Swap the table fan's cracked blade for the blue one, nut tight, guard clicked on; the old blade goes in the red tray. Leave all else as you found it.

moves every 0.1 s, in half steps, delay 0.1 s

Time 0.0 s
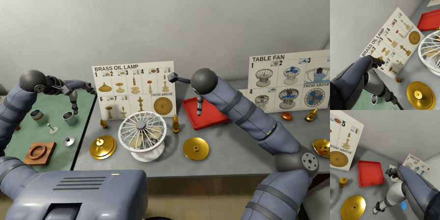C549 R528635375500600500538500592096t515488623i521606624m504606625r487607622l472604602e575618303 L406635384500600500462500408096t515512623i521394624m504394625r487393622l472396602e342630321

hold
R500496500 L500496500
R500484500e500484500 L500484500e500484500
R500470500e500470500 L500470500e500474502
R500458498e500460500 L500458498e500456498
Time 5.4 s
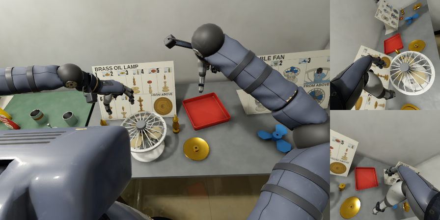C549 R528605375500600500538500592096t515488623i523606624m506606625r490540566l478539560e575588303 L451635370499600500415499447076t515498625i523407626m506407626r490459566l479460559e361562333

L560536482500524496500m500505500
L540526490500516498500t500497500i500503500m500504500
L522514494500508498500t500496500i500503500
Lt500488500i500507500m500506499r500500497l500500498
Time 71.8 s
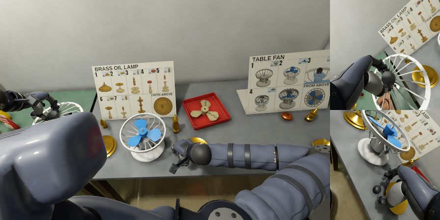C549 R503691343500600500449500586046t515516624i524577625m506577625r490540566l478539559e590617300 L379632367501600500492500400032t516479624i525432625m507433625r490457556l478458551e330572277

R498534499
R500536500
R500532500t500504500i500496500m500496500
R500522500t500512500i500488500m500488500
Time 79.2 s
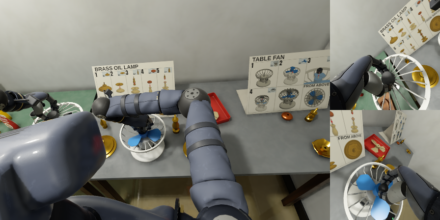C549 R463663367500600501600500509018t516528624i524561625m506563625r490543556l478542551e511600342 L379633367500600500492500400032t516479624i523432625m507433625r490457556l478458551e330572277

R499502497500602500500e471498497
R499502497499602502500
R499502497499602502500e504518499 Lt503464488i498519494
R499502497499602502500
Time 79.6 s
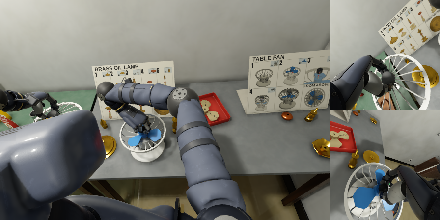C549 R463663366501600500583500444019t515529624i524561625m506564625r490543556l478542551e507601342 L378632367501600500492500400032t516479624i523432625m507433625r490457556l478458551e330572277

R497502497499602502500
R496502499501602503500
R496502499501596503500e566506502
R496502499499560502500
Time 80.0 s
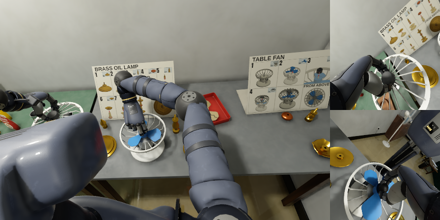C549 R463664366501600500510500401019t514528624i524561625m506564625r490543556l478542551e518605343 L379632367501600500492500400032t515479624i524432625m507432625r490457556l478458551e330572277

R497502501499522502500
Rt500512497i499497499
Rt500514496i499496498
Rt500510498i499497499m500494498
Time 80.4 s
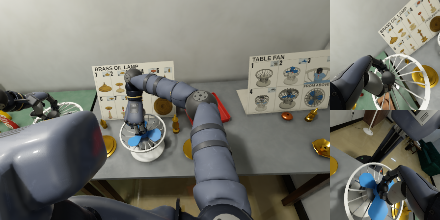C549 R463664366501600499492499400019t514528624i524561625m506564625r490543556l478542551e520605343 L379632367501600500492500400032t515479624i524432625m507432625r490457556l478458551e330572277

R497500501501500503500t500503499i500499500m500498499
R496500501501502503500t500499500i500501500m500501500
R496500501502498501500t499498500i500502500m500502500
R497500501502494501500t499497500i500503500m500503500
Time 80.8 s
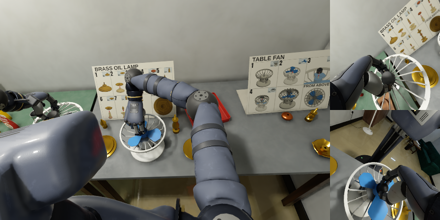C549 R463664366500600500491500400022t515527624i524562625m506565625r490543556l478542551e520605343 L379632367501600500492500400032t515479624i524432625m507432625r490457556l478458551e330572277

R497500501500488500500t499496500i500504500m500504500
R497498501500480500500t500494500i500510500m500506500r500498503l500498504
R500498500502446501500t501496500m500505500r500499503l500499503
R500500500502412501500i500505500r500498506l501498505
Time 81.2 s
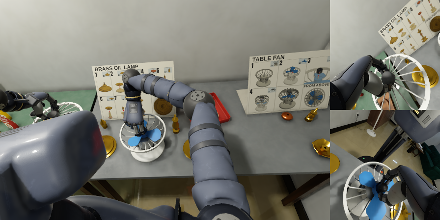C549 R463664366500600500500500400031t514523624i524568625m506570625r490542557l478541552e518605343 L378632367501600500492500400032t515479624i524432625m507432625r490457556l478458551e330572277

R498500499500398500500r500500504l501500503
R498498499500394500500r500500504l500500503
R500500500500394500500r500500502l500500502
R503500499501394498500r500500502
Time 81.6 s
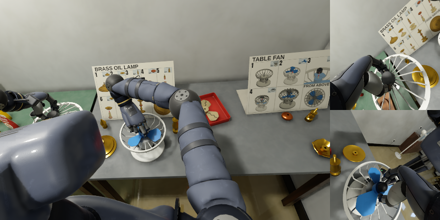C549 R462664366499600500566501425037t515521624i524573625m506573625r490541563l478540557e507602342 L378633367501600500492500400032t515479624i524432625m507432625r490457556l478458551e330572277

R503500499501394498500r500500502l501500501e512490502
R502500501500396500500l501500501e532504504
R500500500500396500500r500499501e541502504
R500498500500396500500r500499501l500499501e551498504
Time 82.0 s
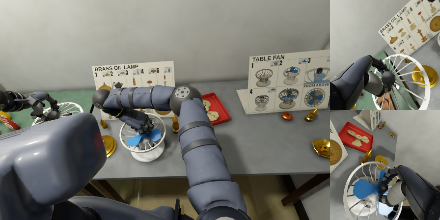C549 R463664366500600500600500496037t515520624i524573625m506573625r490541565l479540558e510599342 L378633367501600500492500400032t515479624i524432625m507432625r490457556l478458551e330572277

R501498498500396500500
R501500498500396500500
R500500500500396500500
R500500500500396500500e578480491
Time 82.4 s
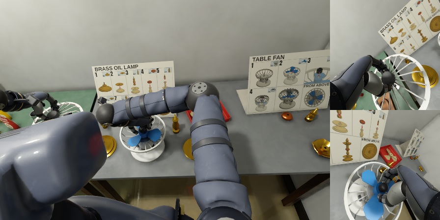C549 R463664366500600500565500576037t515520624i524573625m506573625r490540566l478539559e526593342 L378632367501600500492500400032t515479624i524432625m507432625r490457556l478458551e330572277

R503500499500396500500
R503500499500396500500
R502500501499396502500
R502500501499398502500
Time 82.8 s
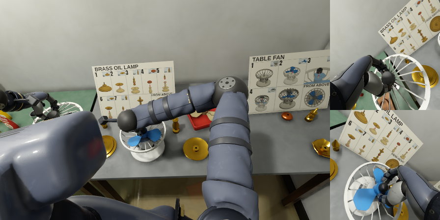C549 R463664366501600500490500599037t515520624i524573625m506573625r490540566l478539559e545590338 L379632367501600500492500400032t515479624i524432625m507432625r490457556l478458551e330572277

R502500501499404502500
R502500501499412502500
R501498503499432502500t500508500i499492500m500492500
R501498504499460502500t500511500i499488500m500488500
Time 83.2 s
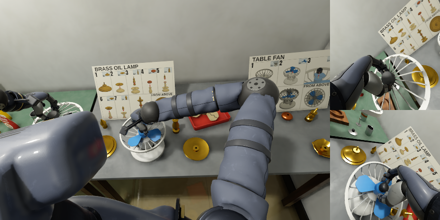C549 R463664366501600500428500569037t515521624i524573625m506572625r490540566l478539559e555587334 L379632367501600500492500400032t515479624i524432625m507432625r490457556l478458551e330572277

R499500504499480502500t500511500i500488500m500489500
R501500503499490502500t500502501i500495500m500498500
R502500501499498502500t500502499i500500499m500498499 Lt505464487
R502500501500506500500t500509497i499498498m500495497r500500498l501500499e496494501
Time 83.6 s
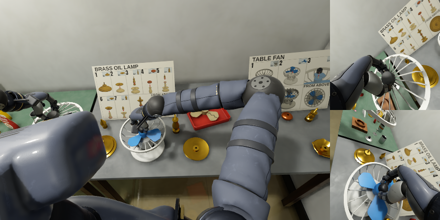C549 R463663366500600500418500558021t515527625i524563626m506564626r490540566l478539559e556586333 L378632367501600500492500400032t515479624i524432625m507432625r490457556l478458551e330572277

R500502500498528499500t501514496i499494498m499492497r500500497l501500497e499518504
R500502500498560499500r500500497e497554510
R502500501500584500500t501514496i499494499m500492497r500500497l501500497
R500500500502600501500r500500497
